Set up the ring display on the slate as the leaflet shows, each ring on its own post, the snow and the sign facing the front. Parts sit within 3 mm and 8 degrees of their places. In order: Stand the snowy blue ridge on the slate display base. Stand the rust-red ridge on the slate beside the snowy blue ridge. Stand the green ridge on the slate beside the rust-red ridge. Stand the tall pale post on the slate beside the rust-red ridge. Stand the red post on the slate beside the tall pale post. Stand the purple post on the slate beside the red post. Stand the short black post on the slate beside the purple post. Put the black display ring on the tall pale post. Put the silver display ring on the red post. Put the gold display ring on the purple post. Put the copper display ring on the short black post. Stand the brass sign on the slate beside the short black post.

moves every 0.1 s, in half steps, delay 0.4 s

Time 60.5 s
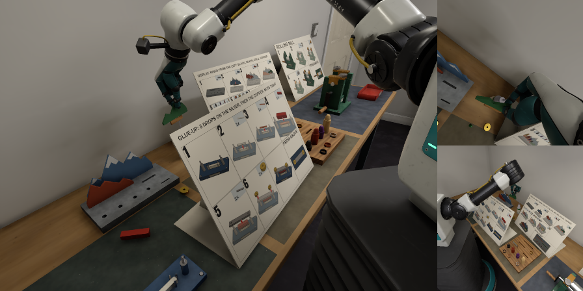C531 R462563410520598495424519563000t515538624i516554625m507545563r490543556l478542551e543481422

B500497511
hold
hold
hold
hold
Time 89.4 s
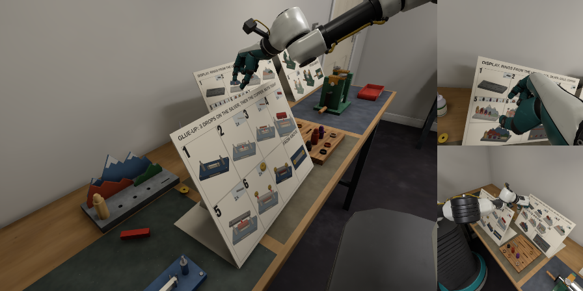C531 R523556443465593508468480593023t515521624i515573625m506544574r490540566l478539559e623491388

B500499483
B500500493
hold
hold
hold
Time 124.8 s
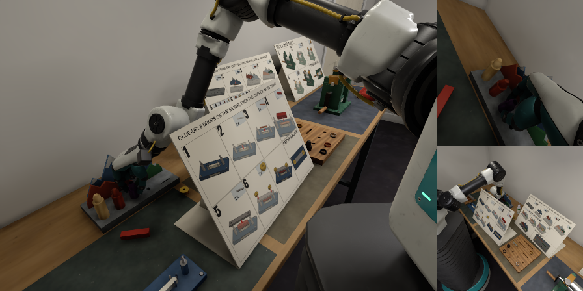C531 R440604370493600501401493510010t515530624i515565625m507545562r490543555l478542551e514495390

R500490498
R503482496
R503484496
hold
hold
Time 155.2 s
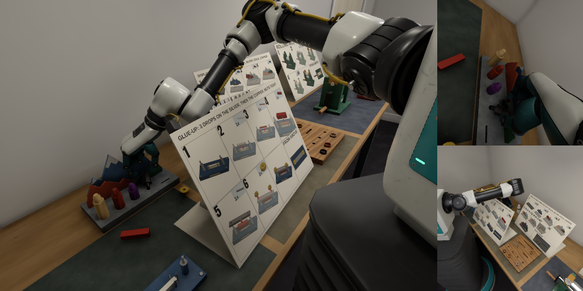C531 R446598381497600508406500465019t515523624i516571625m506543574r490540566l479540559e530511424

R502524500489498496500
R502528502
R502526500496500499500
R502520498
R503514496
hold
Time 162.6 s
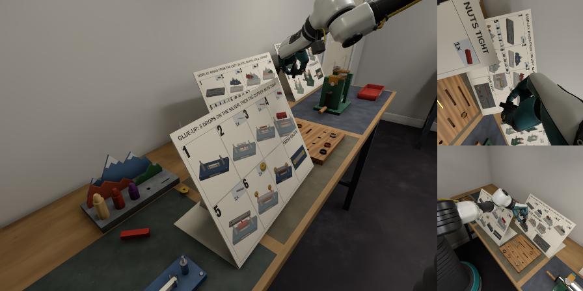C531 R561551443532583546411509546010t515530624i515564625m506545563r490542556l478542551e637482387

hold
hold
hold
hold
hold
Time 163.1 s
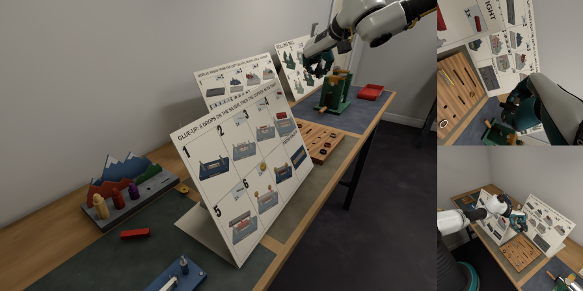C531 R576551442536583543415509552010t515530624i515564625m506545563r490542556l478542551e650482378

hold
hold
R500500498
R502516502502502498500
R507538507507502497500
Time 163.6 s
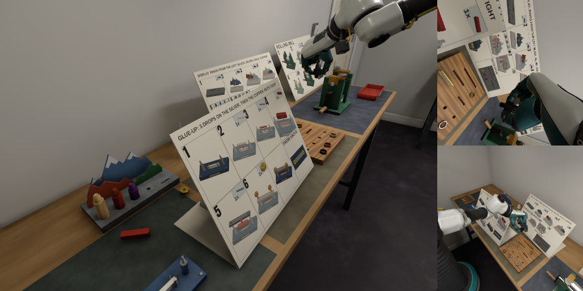C531 R575552442536583543415509552010t515530624i515564625m506545563r490542556l478542551e649482378

R512564513511504496500
R516584513513504495500
R520592510513502496500
R524594505515498497500
R529594496515498499500
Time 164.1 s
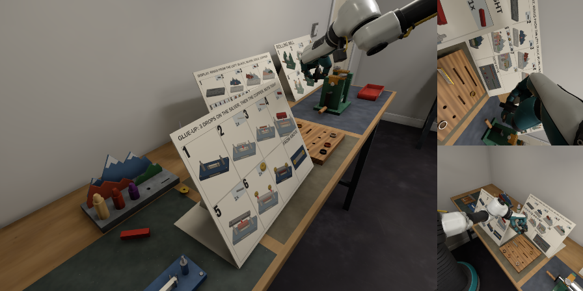C531 R576557444537581545416509553010t515530624i515564625m506545563r490542556l478542551e649484379

R531594488512496500500
R532590484512496502500
R530582484510496502500
R522570484508496502500
R515556489
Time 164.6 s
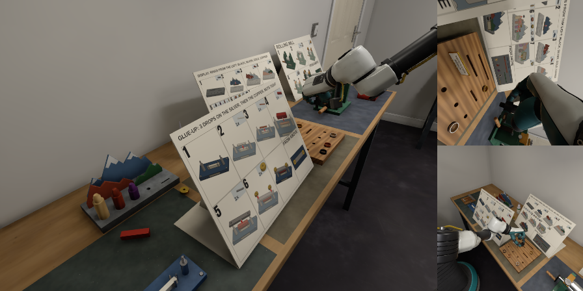C531 R583584446540573555416504554010t515530624i515564625m506545563r490542556l478542551e650502387

R506540493502498502500
R501528496
R500514498
hold
Rt502510498r500501500
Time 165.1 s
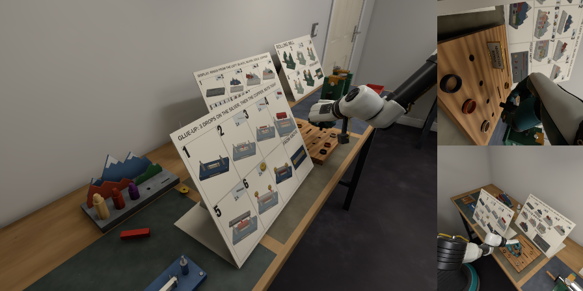C531 R588602443537571560415500552010t515530624i515564625m506545563r490542556l478542551e648510389

hold
hold
hold
hold
R499500496
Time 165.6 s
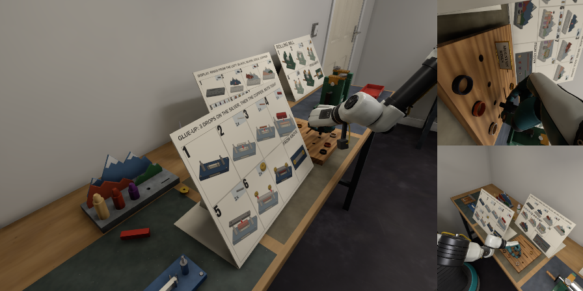C531 R588604443537571560415500552010t515529624i515564625m506545563r490543556l478542551e646510389

R497504493
R497506493
R499506496
R500504498
R500502498
R501502496
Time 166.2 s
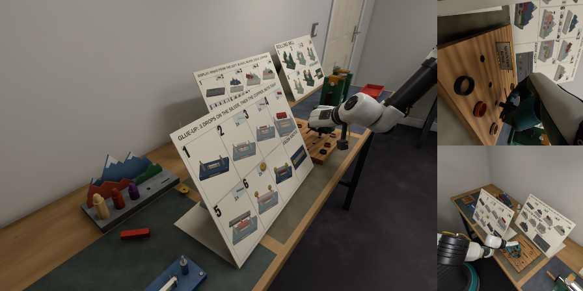C531 R588605443537571560415500552010t516529624i515564625m506545563r490543556l478542551e645510389

hold
Rt500511497
R500498498
hold
hold
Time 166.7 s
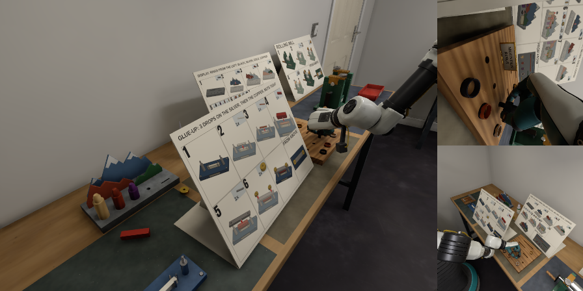C531 R587607443537571560415500552010t516529624i515564625m506545563r490543556l478542551e643511390

hold
R498496498502500498500
R499498496505500497500
R497500493507500495500
R497500493509500496500
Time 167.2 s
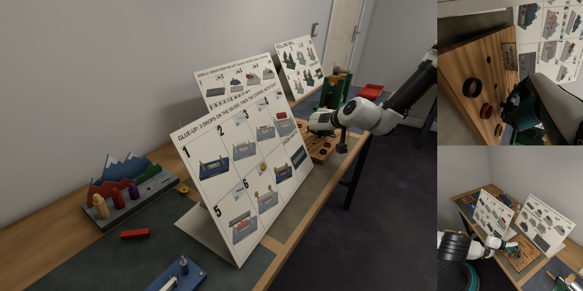C531 R588607443537571560415500552010t515530624i515564625m506545563r490543556l478542551e643511390

R497500493509500496500
R497500493507500495500
R497500493
R499500494
R499502496
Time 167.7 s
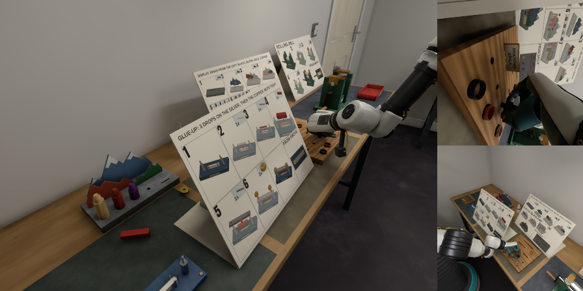C531 R587608442539566564415500552010t515529624i515564625m506545563r490543556l478542551e638510390

R499502496
R499500496
R501500496
hold
hold
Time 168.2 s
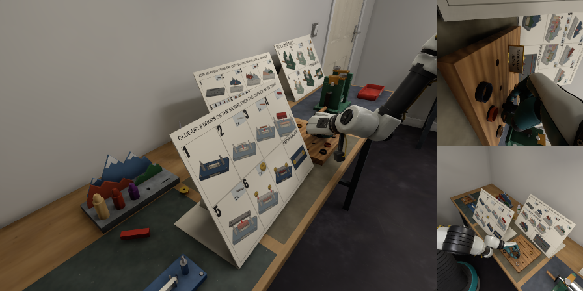C531 R587609441540564565415500552010t514530624i515564625m506545563r490543556l478542551e635511390

Rt501507498i501494498
R500496498t500501500i500499500
R500490500493500503500t500498500i500502500
R502482500486500507500t500496500i500504500
R504472503477502514500t500492500i500508500m500500502r500499501l500499501
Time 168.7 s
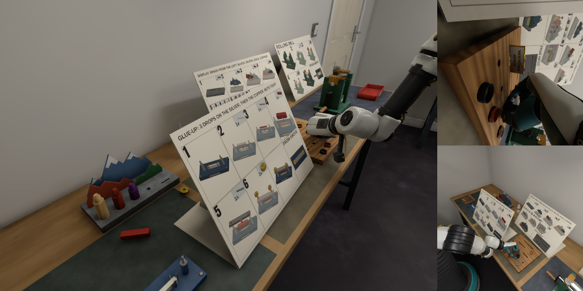C531 R587609441540564566415500552010t514529624i515564625m506545563r490543556l478542551e635511390

R505468503470502518500t501493500m500499506r500500503
R505468503467500522500m500498507r500499505l501498505
R504472503467498522500m500499507r500497505l501499504
R504472503467500520500m500500506r500498505
R503474505467500520500m500500502r500499504l500500502
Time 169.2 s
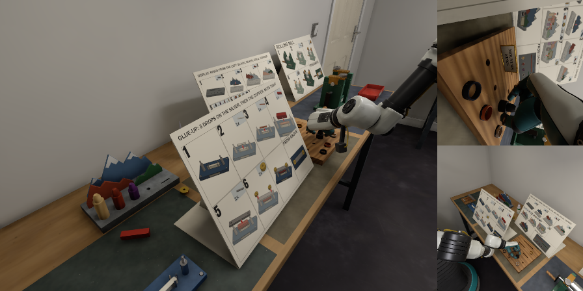C531 R587606442536574557415501553019t514523624i515571625m506545564r490543557l478541551e643510390

R501478504467500520500m500500502
R503482505467500520500r500500502l500500502
R504484503467500520500r500500502
R504488501467500520500l500500502
R502492500470500518500
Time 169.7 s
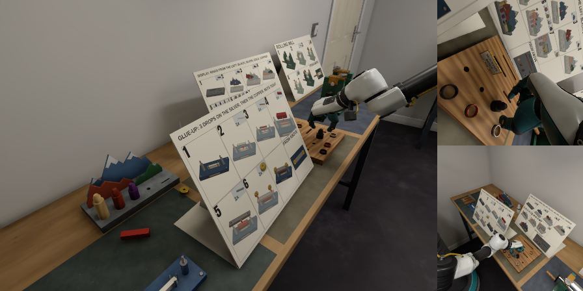C531 R587601442520593531415500552023t515520624i515574626m506543572r490540564l478540556e663517385

R502494500476500516500l501500501
R500494500486500509500l501500501
hold
hold
hold
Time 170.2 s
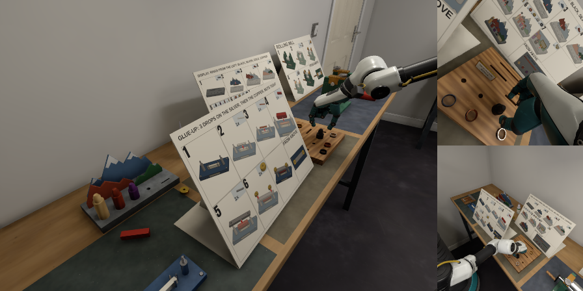C531 R587599443501600502415500552023t515520624i515574626m506543573r490540566l478539559e667519384

hold
hold
R501496494
hold
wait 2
R503514496
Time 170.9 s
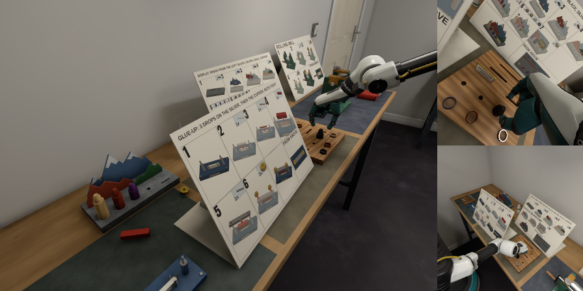C531 R587599443500600500415500552023t515520624i515574626m506543573r490540566l479539559e666517384

R503528496
R501534496
R499530496
R501522496
R501514496
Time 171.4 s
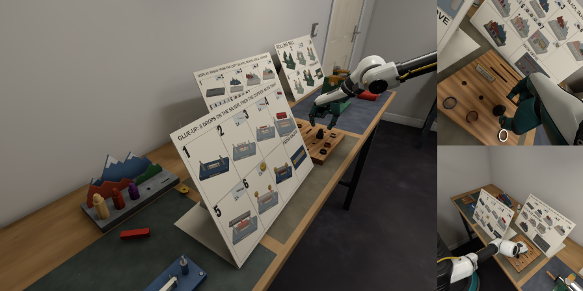C531 R588601443500600500415500552023t515520624i515574626m506543573r490540566l479539559e664515385

R501506494
hold
hold
Rt500505500i500494500
hold
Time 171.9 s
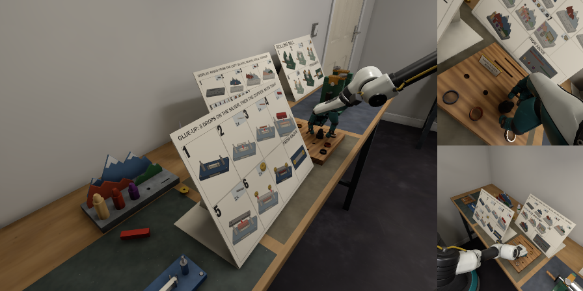C531 R588608443500600500415500552023t515520624i515574626m506543573r490540566l479539559e658513387

Ri500494500
Rt500504500i500494500
Rt500504500i500494500
Rt500504500i500494500
Rt500504500i500498500
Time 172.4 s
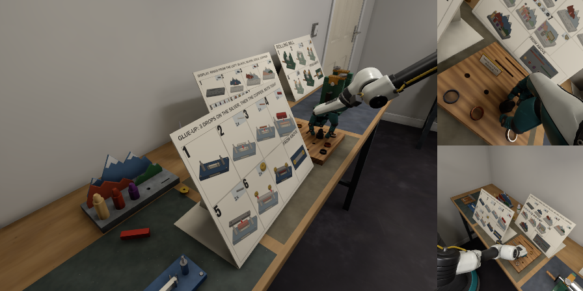C531 R588608443500600500415500552017t515524624i515569626m506543573r490540566l479539559e659513387

Rt500502500i500495499
Rt501506498i502491497m500500499r500500498l500500499
Rt501509497i502488496m500500497r500500497l500500497
Rt501510497
R499494494t501511498i501489497m500500497r500500497l501500497
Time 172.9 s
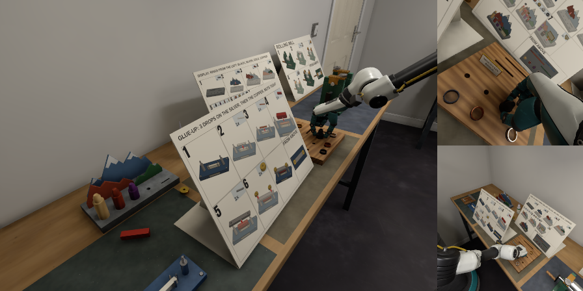C531 R588608443500600500415500552011t515528625i515564626m506543573r490540566l479539559e659513387

R499488494m500500497r500500497l501501498
R501482494m500500497l501501498
R501478496m500500497r500500497l500500498
R499480494
R499482494m500500497r500500497l500500498
